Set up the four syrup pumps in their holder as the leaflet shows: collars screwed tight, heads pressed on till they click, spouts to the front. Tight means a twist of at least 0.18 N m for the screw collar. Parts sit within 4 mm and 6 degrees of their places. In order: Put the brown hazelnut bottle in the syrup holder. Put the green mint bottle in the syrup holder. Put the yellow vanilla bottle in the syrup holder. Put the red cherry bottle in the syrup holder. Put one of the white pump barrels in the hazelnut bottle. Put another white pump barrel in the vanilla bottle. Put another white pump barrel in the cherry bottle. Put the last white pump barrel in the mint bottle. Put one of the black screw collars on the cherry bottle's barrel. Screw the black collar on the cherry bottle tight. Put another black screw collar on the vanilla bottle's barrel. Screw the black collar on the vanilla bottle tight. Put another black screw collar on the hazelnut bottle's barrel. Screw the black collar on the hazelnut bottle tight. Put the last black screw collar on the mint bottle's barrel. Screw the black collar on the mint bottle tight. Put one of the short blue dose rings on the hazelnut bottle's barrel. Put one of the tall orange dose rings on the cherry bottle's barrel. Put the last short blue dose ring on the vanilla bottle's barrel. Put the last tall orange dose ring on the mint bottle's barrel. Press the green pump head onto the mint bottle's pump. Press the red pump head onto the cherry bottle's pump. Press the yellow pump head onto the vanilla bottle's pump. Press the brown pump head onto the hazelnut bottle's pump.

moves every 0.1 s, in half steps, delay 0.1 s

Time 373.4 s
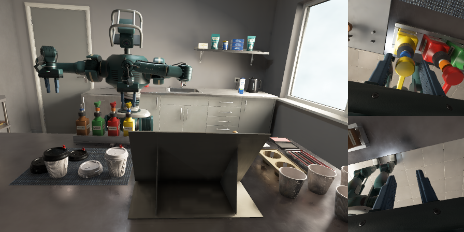C516 R325551537496600503400496493036e286520593 L438564525501600499400501492048e513516533

L500476500500500500506
L500452498
L502434500
L516428502
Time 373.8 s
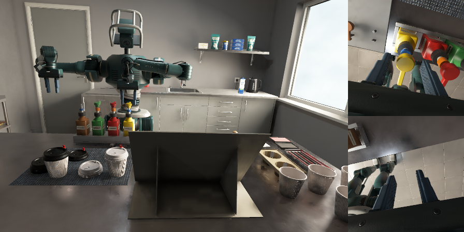C516 R325551537496600503400496493036e286520593 L438559525501600499400501492054e513513533

L533432505
L560450507e552466535
L580472510e572468552
L599490514e584488564
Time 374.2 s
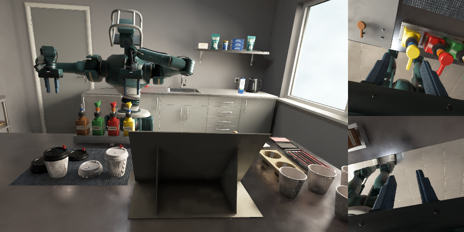C516 R325551537496600503400496493036e286520593 L444546526501600499400501492054e518506537

L605502515
L599516514500502500500
L585532512
L566558509
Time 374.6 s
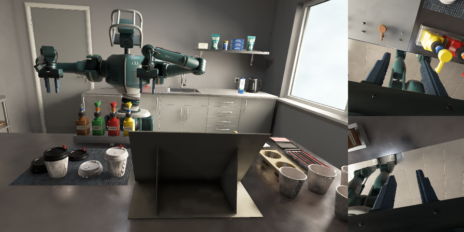C516 R325551537496600503400496493036e286520593 L465546529500600499400500493054e535507551

L551578507
L541596504
L535604503
L531608504
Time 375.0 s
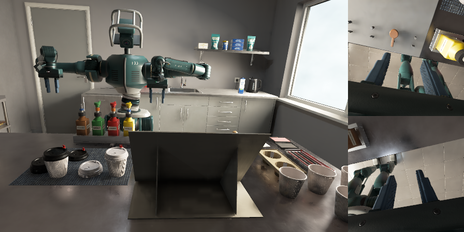C516 R325551537496600503400496493036e286520593 L476558530500600499400500493054e544516562

L531604506
L529598506
L527590504
L522572501
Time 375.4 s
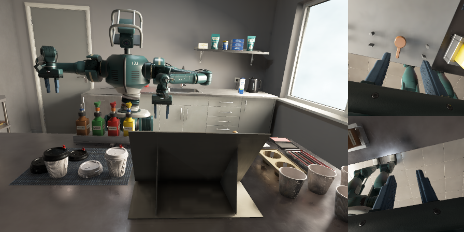C516 R325551537496600503400496493036e286520593 L483582531500600499400500493054e548524568

L516550500500502500500
L508526501
hold
hold
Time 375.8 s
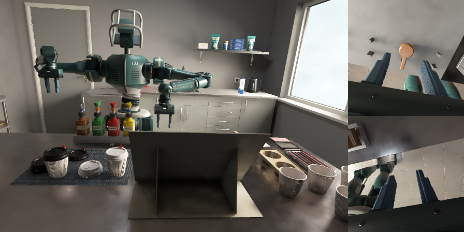C516 R325551537496600503400496493036e286520593 L487594532501600500400500494054e549528571

hold
L498510498
L498524498
L498542500
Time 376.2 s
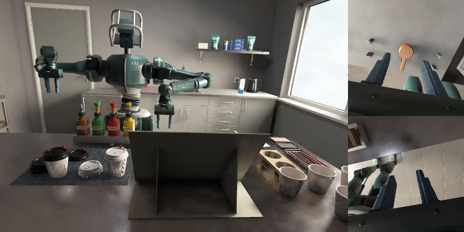C516 R325551537496600503400496493036e286520593 L487595531500600499400500494054e549528571

L500550500
L500552500
L500546498
L500534500
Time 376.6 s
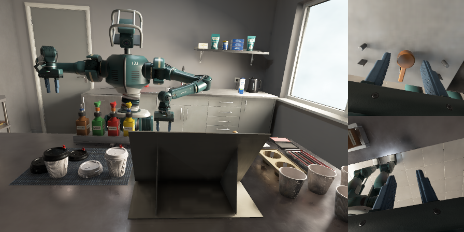C516 R325551537496600503400496493036e286520593 L487605531501600500400501494054e548531570

L500520500e497502496
Le499494496
hold
L500500500
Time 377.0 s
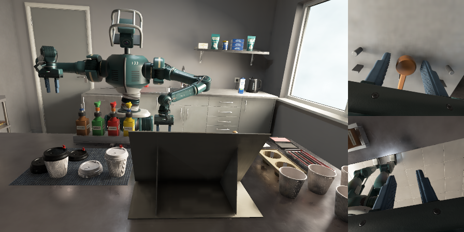C516 R325551537496600503400496493036e286520593 L487609531501600499400500494054e547532569

L500500500500498500460
L500500500500498500460
L500500500500500500460
L500500500500500500460
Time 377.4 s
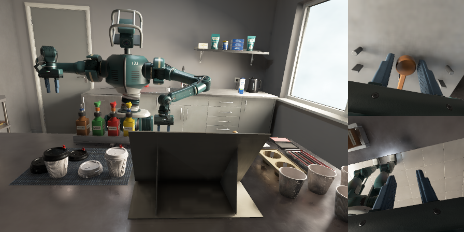C516 R325551537496600503400496493036e286520593 L487609531500600499400500493037e547532569

L500500500500500500467
hold
L500498500
L500492500
L500482500
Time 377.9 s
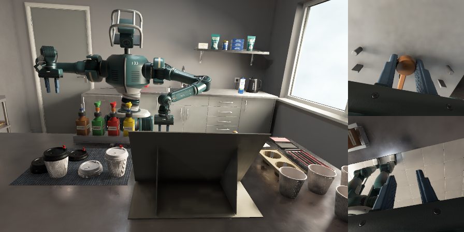C516 R325551537496600503400496493036e286520593 L486609531500600499400500493031e547532569

L498466500
L498454500
L500456502
L502464500
